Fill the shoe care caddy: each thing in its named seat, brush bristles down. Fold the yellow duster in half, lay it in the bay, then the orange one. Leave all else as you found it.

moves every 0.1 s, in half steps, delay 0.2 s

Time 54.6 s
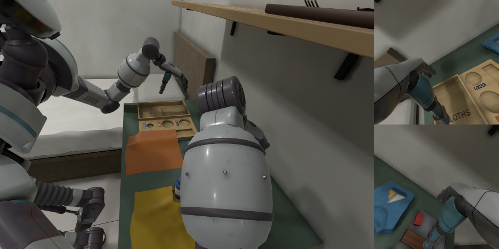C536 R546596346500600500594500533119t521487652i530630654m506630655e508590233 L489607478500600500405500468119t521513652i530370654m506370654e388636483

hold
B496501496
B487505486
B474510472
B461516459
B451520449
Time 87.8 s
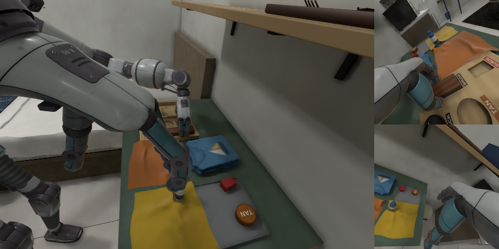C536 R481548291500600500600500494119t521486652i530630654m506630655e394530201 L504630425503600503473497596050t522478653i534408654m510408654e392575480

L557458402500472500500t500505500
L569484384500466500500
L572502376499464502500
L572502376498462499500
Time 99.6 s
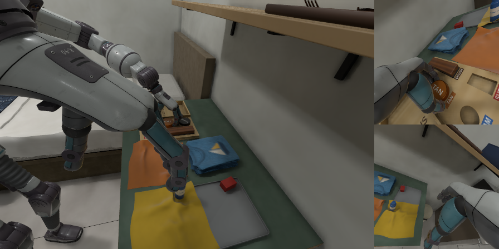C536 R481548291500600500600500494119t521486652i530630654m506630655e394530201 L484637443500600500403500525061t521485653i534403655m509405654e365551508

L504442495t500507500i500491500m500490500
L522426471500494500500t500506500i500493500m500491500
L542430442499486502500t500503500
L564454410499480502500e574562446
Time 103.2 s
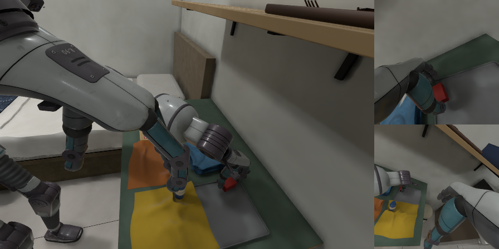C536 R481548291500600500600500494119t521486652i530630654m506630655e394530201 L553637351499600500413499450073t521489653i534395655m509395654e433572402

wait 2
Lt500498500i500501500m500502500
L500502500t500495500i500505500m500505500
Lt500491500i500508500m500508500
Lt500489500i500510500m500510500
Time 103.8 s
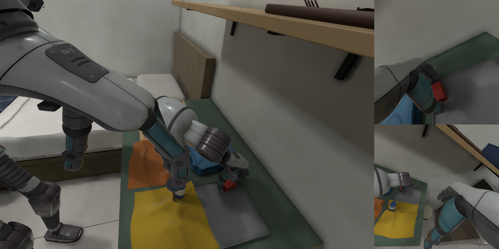C536 R481548291500600500600500494119t521486652i530630654m506630655e394530201 L553638351500600500413500450070t522487653i534397655m509397655e433572401

Lt500489500i500511500m500511500
Lt500490500i500511500m500512500
Lt500501500i500501500m500501500
L500496500t500496499i500501499m500500499
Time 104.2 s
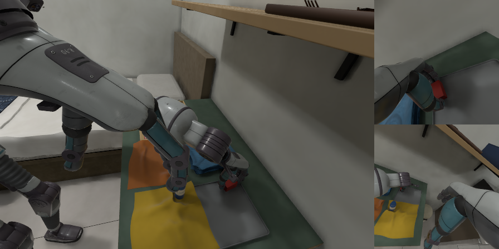C536 R481548291500600500600500494119t521486652i530630654m506630655e394530201 L553638351500600500413500450051t521479654i534408655m509407655e433572401

L500472500t501490498i499502499m500502498
L498442503t501488498i499504499m500504498
L477422520500502500500i499505499m500505499e499498560
L450426540500504500500t500489499i500507499m500507499
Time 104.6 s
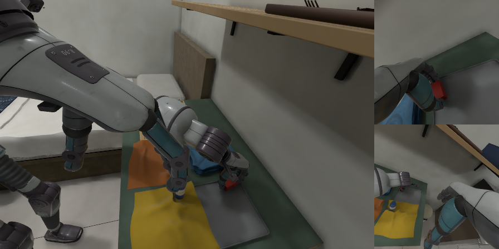C536 R481548291500600500600500494119t521486652i530630654m506630655e394530201 L553635351500600500413500450051t522478653i534407655m509406654e433571403

L421454563500506500500
L405480578500508503500
L396500587500510503500e436540630
L396500584500510503500e433528627
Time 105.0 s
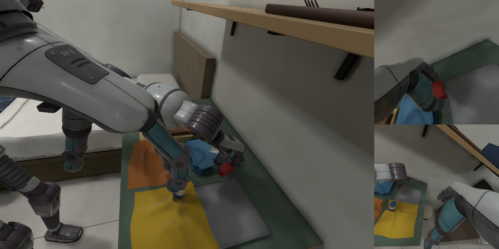C536 R481548291500600500600500494119t521486652i530630654m506630655e394530200 L541622360501600501412501453051t522478653i534408654m509407654e426578426

L394502583499510504500e428520621
L394502583499510504500e423514617
L393500584500510503500t501487498e420504615
L393502584500510503500e417496612
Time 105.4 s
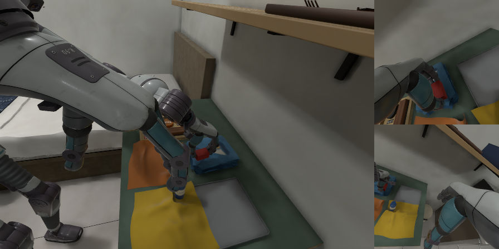C536 R481548291500600500600500494119t521486652i530630654m506630655e394530200 L516622379501600500408501460051t521479653i534408654m509407654e410583451

L396500584499510504500e415486611
L396502584499510504500e412478609
L396500584500508503500e409466609
L394500583500508503500
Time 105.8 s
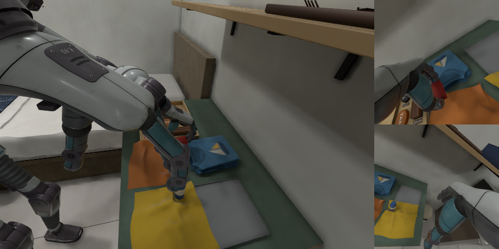C536 R481548291500600500600500494119t521486652i530630654m506630655e394530200 L497622394501600500406501466050t521478653i534408655m509407654e392580475

L397500582500510503500
L405504576500510503500
L434520553
L465536529
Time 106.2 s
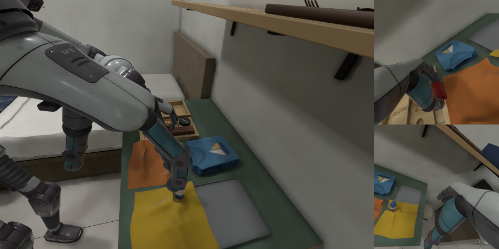C536 R481548291500600500600500494119t521486652i530630654m506630655e394530200 L476622411501600501404501473050t521478653i534408654m509407654e373570495

L489532512
hold
hold
hold
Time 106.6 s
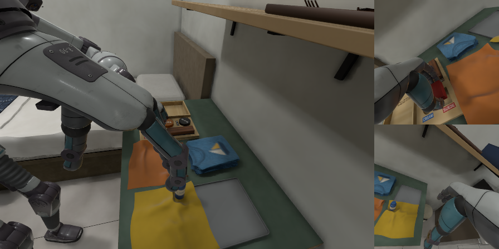C536 R481548291500600500600500494119t521486652i530630654m506630655e394530200 L469627417500600501403500474050t521478653i534408655m509407654e368568499

hold
L497510498
L494522495e497502500
L491528496t502488498
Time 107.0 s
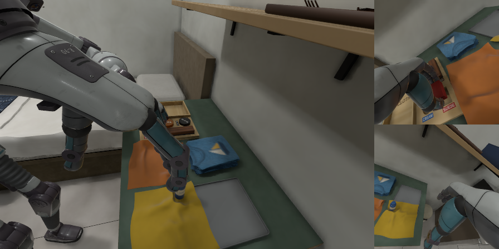C536 R481548291500600500600500494119t521486652i530630654m506630655e394530201 L469627417500600501403500474050t521478653i534408655m509407654e368568498

L492524497
L497520500
L505516504
L506514505
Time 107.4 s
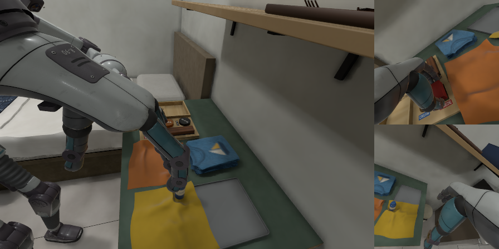C536 R481548291500600500600500494119t521486652i530630654m506630655e394530201 L467633416500600501403500474050t522478653i534408655m509408654e367569498

L505514504
L503512502
L502510501
L500510500
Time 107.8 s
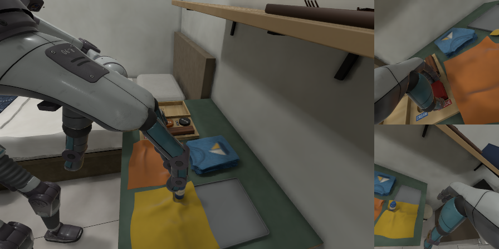C536 R481548291500600500600500494119t521486652i530630654m506630655e394530201 L468635417500600501403500474051t522479653i534408654m509408654e367570497

L500512500
hold
hold
Lt500491499i499504500m499504499
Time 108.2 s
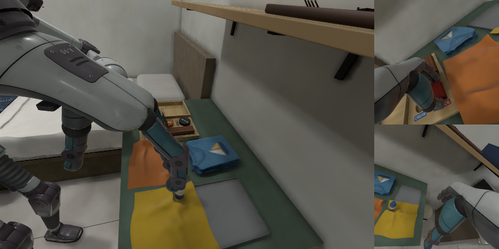C536 R481548291500600500600500494119t521486652i530630654m506630655e394530201 L468637417500600501403500474051t522479653i534409654m509408654e366571497

Lt500497500i500501500m500501500
L500504500t500501500i500499500m500499500
hold
L499502502t500501500i500499500m500499500
L499494502i500498500m500499500
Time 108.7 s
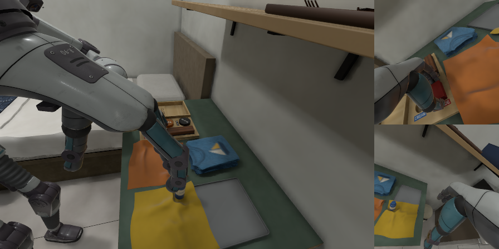C536 R481548291500600500600500494119t521486652i530630654m506630655e394530201 L468637417500600501403500474053t522481653i534408654m509407655e366571497

L500472500t500503500i500496500m500497500
L503440500t500507500i500492500m500492500
L504404495t500505500e520466513
L507384485t500502500e534468508
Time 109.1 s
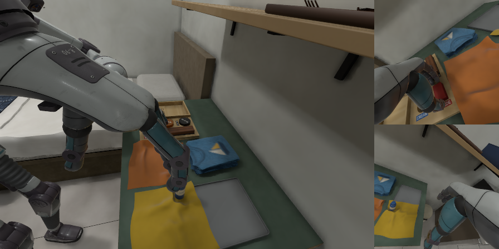C536 R481548291500600500600500494119t521486652i530630654m506630655e394530201 L468631417500600501403500474060t522484653i534404654m509403655e367569498

L522390451500504500500e556496480
L539420416499508502500e580530445
L554454390500510503500e594550416
L559486376500512503500e596556400
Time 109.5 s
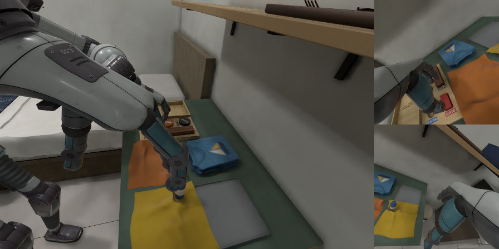C536 R481548291500600500600500494119t521486652i530630654m506630655e394530201 L472610408501600500403501477067t522486653i534399654m509399655e377568495

L561498371500512500500e593550395
L558502371500512500500e587540393
L559500374500512500500e583530392
L560500372498512499500e575522391
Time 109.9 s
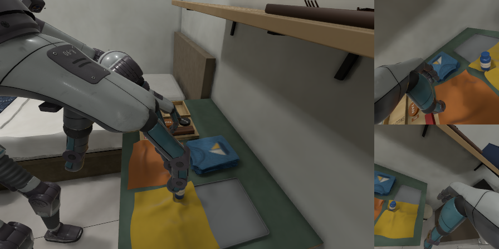C536 R481548291500600500600500494119t521486652i530630654m506630655e394530201 L486608379499600501401499486067t522486653i534399654m509399655e397578473

L560502372500512497500e570516392
L559500374500512497500e567508393
L556502377498512499500e560502395
L552506386498512499500e550498405
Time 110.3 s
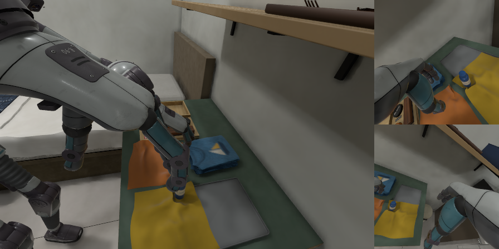C536 R481548291500600500600500494119t521486652i530630654m506630655e394530201 L497608356499600501400499493067t522486653i534399654m509398655e413581450

L539514419
L521526456500504497500
L509524484
hold
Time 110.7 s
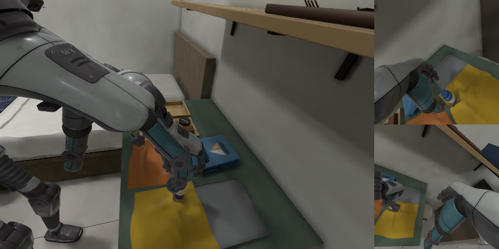C536 R481548291500600500600500494119t521486652i530630654m506630655e394530201 L506610338499600501400499499067t522486653i534399654m509398655e421581434

L499502502
hold
hold
hold
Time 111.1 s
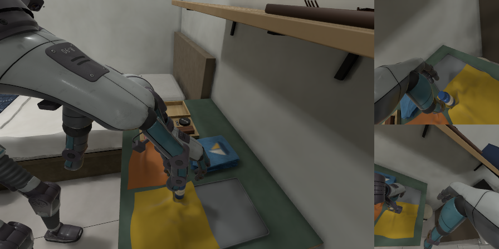C536 R481548291500600500600500494119t521486652i530630654m506630655e394530201 L506612338500600501400500499067t522486653i534399654m509398655e420581434

L498520503t499497500i500502500m500502500
L495540506t499493500i500505500m500505500
L494550508m500505500
L498542506t500499500i500501500m500501500
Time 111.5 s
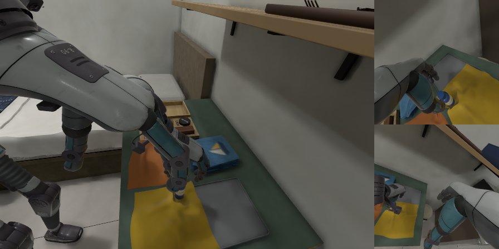C536 R481548291500600500600500494119t521486652i530630654m506630655e394530201 L505616338500600501400500499062t521483653i534401654m509400655e419583435

L500538503t501495500i500502500m500502499
L500538500t500501500i500500501m500501500e492506504
L498536499t500497500i500502500m500503500
L500530500t500501500i500501500m500501500
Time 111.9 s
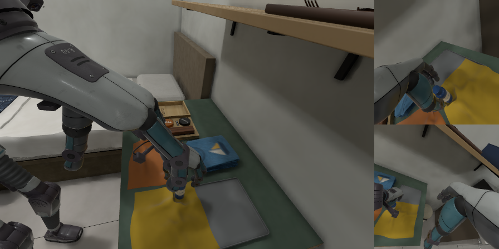C536 R481548291500600500600500494119t521486652i530630654m506630655e394530201 L505624339500600501400500499054t521478653i534404655m509404654e416586435

L500522500
hold
L500500500
hold
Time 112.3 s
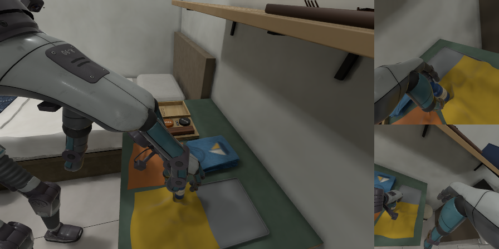C536 R481548291500600500600500494119t521486652i530630654m506630655e394530201 L505628339500600501400500499054t521479653i534405655m509405654e415587435

Lt500499500i500502500m500501500
Lt500495500i500505500m500505500
L500502500t500492500i500508500m500508500
Lt500489500i500510500m500510500
Lt500489500i500511500m500511500
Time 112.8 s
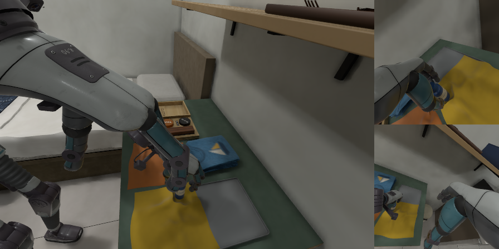C536 R481548291500600500600500494119t521486652i530630654m506630655e394530201 L505628339500600501400500499046t521475653i534410655m509409654e415587435

Lt500490500i500511500m500511500
Lt500497500i500505500m500511500
Lt501498499i499502499m500499500
L500498500t501492498i499502499m500499499
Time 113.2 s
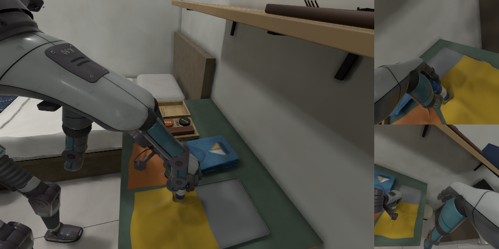C536 R481548291500600500600500494119t521486652i530630654m506630655e394530201 L505629339500600501400500499029t521469654i534419655m509421655e415587435

L500484500t501489497
L500466500t501491498i499504499m500501499
L500456500t501490498i499507498m500505498
L500458500i499508498
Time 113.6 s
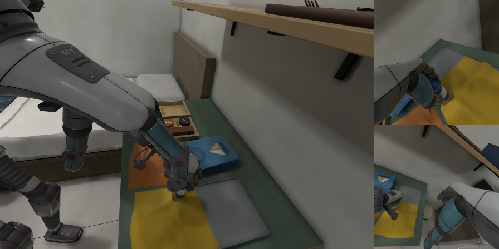C536 R481548291500600500600500494119t521486652i530630654m506630655e394530201 L505624339500600501400500499029t521467653i534417655m509418654e416586435

L500474500t501489498i499509498
Lt502488497m499505498
hold
hold
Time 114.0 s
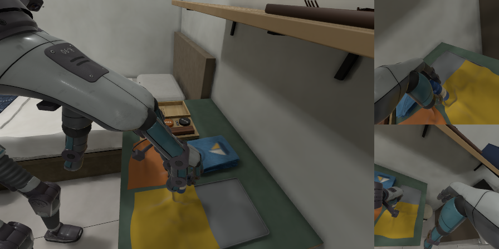C536 R481548291500600500600500494119t521486652i530630654m506630655e394530201 L505620339500600501400500499028t521467653i534418655m509419654e417585435

hold
L497472508
L489448524e507480528
L473454565e486482567
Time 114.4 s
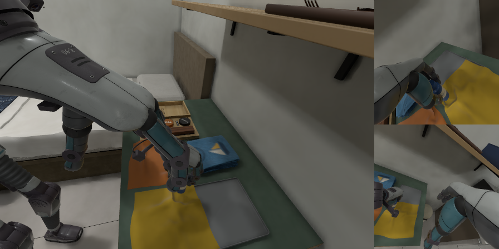C536 R481548291500600500600500494119t521486652i530630654m506630655e394530201 L505619339500600501400500499028t521467653i534418655m508420654e417584436

L456482604e457492603
L445500629e436494620
L444498633e430486625
L442498632e424476623
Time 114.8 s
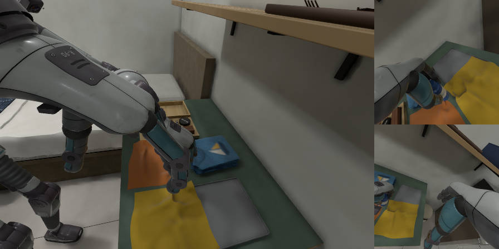C536 R481548291500600500600500494119t521486652i530630654m506630655e394530200 L497613357501600501400501499028t521467653i534418655m508420654e410582454

L443500630e419468622
L443498630e415456618
L442500632e410446618
L444500633e407434615
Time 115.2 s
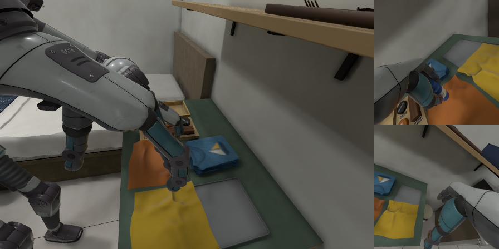C536 R481548291500600500600500494119t521486652i530630654m506630655e394530200 L485612384500600501400500499028t521467653i534418655m508420654e393575479

L442498632e403420610
L443498630e403406604
L445496629
L446500627
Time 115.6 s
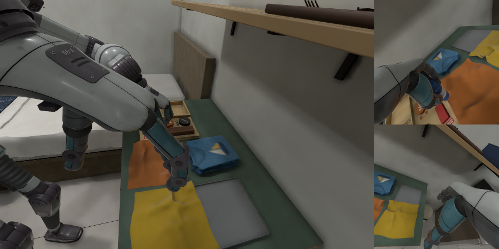C536 R481548291500600500600500494119t521486652i530630654m506630655e394530201 L472612414500600501400500499028t521467653i534418655m508420654e373559501

L450500618
L464518586
L479534547
L492530517
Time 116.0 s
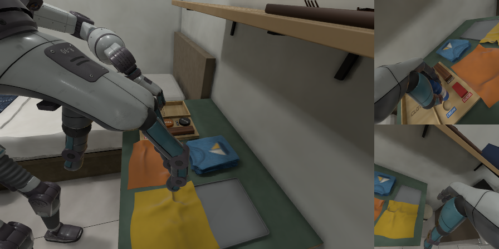C536 R481548291500600500600500494119t521486652i530630654m506630655e394530201 L463613434500600501400500499027t521467653i534418655m508420654e357537516

hold
hold
hold
hold
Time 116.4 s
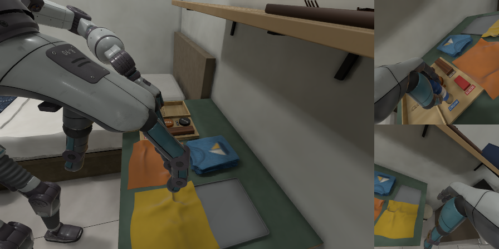C536 R481548291500600500600500494119t521486652i530630654m506630655e394530200 L462617436499600501400499499027t521467653i534418655m508420654e356536516

L493510500498500496500
L488522499496500495500
L484528498495500494500
L487526497495500494500
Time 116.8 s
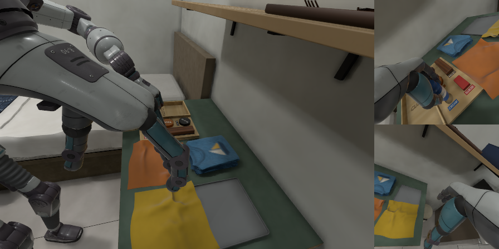C536 R481548291500600500600500494119t521486652i530630654m506630655e394530201 L461619436501600499400501499027t521467653i534418655m508420654e354535516

L493520500t501488498i498509498m501504500
L502516501
L506514502
L506514502
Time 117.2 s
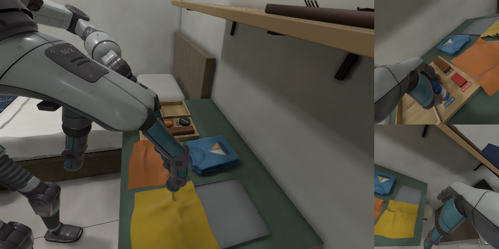C536 R481548291500600500600500494119t521486652i530630654m506630655e394530201 L459624436504600497400504499028t521467653i534419655m509420655e353536517

L503512502
L502512501
L499514502
L498514499
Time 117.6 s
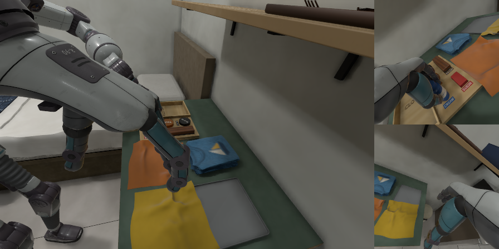C536 R481548291500600500600500494119t521486652i530630654m506630655e394530201 L460626436504600497400504499028t521467653i534419655m509420655e353538516

L498510499
hold
hold
L500500500t501494499i499504499m500502499
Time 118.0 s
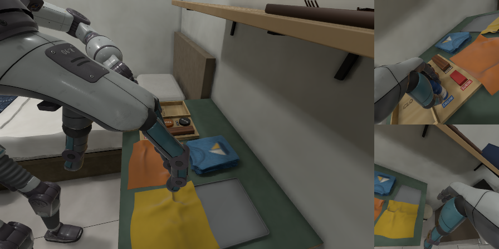C536 R481548291500600500600500494119t521486652i530630654m506630655e394530201 L460628436504600497400504499028t521467653i534419655m509420655e353539516

Lt500501500i500501500m500501500
Li500499500m500499500
L500498500
L500496500t500500499i500499500m500498500
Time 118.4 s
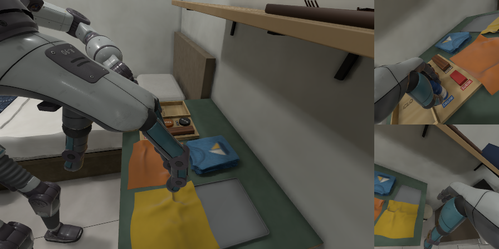C536 R481548291500600500600500494119t521486652i530630654m506630655e394530201 L460628436504600497400504499030t521469654i534418655m509420655e353539516

L500490500t500501500i500499500m500498500
L500470500t500505500i500495500m500495500
L500448500t500507500i500491499m500491500
L502426501m500491500
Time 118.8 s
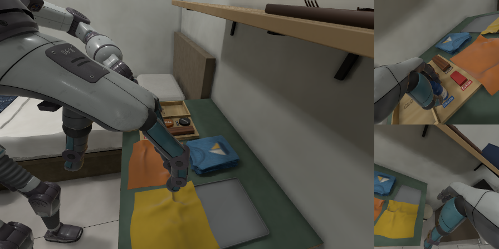C536 R481548291500600500600500494119t521486652i530630654m506630655e394530201 L460626436504600497400504499034t521471653i534415655m509417655e353537516

L501416498
L501422498i500499500m500498500
L498440499t501500500
L500466500
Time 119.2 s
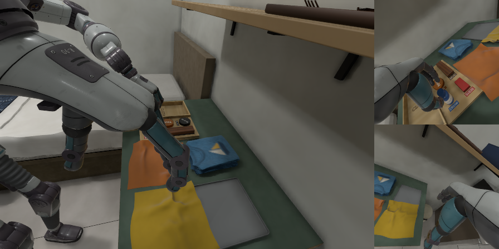C536 R481548291500600500600500494119t521486652i530630654m506630655e394530201 L460610436504600497400504499048t521476653i534408654m509408655e353528518

hold
hold
hold
hold
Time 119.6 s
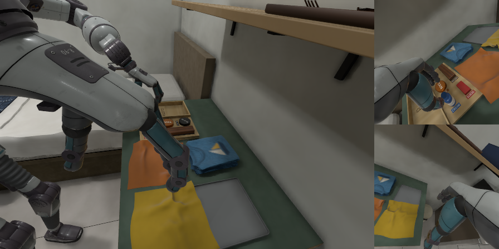C536 R481548291500600500600500494119t521486652i530630654m506630655e394530201 L460606436504600497400504499048t521476653i534408655m509408655e352526519

B500503501
B500509502
B500516503
B500522503
B501527504
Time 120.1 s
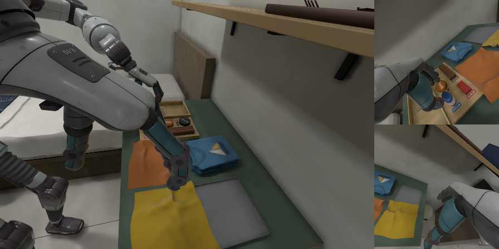C536 R481548293500600500600500495119t521486652i530630654m506630655e395530204 L460605438504600498400504499048t522476653i534408655m509408655e352526522

B501532505
B500535506
B500536507
B500536507
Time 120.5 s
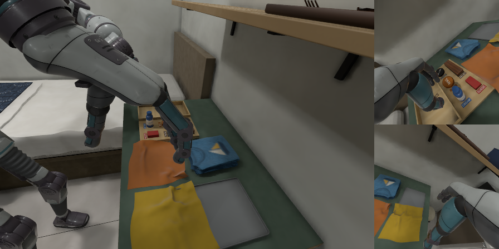C536 R483548308500600500600500496119t521486652i530630654m506630655e398530218 L460606452504600497400504497048t522476653i534408655m509408655e350526535

B500535506
B500534505
B500530505
B500526505
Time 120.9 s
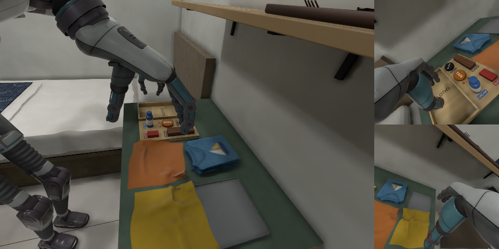C536 R484548326500600500600500498119t521486652i530630654m506630655e401530234 L459606470504600497400504496048t522476653i534408655m509408655e348526550

B500520504
B500515503
B500508501
hold
